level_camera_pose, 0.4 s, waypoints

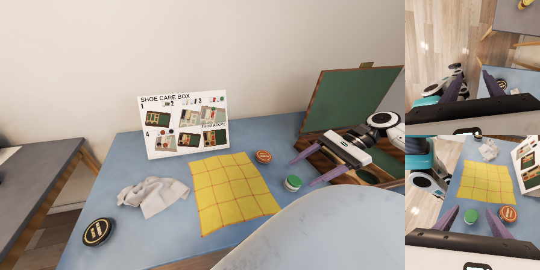R 366 424 292, -66 74 -13, -20 0 98, 82. L -389 342 -55, 0 100 0, -45 0 89, 61. Base. Head -32 40. Camera 524, 0 64 77, 100 0 0
R591606323434574487480500598082 L403585236500600500455500589061 B500500500 E500500

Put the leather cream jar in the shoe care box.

R591616323435574487480500598069 L403585237 E501500
